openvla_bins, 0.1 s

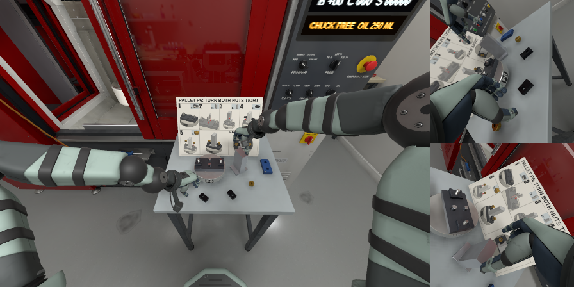R 105 9 598, 0 72 69, -48 -60 64, 52, tips 12 -5 105, 12 83 106, 6 37 62, -9 34 55. L -93 179 558, 1 72 69, -64 54 -55, 36, tips 13 -15 104, 18 -63 105, 3 -64 105, -10 -64 102. Base. Head 0 43. Camera 1480, 0 -72 -69

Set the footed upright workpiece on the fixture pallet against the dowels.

130 129 129 128 128 128 164 128 128 128 128 128 128 128 128 128 128 128 128 128 128 128 128 128 128 114 128 128 128 128 128 128 128 128 128 128 128 128 128 128 128 128 128
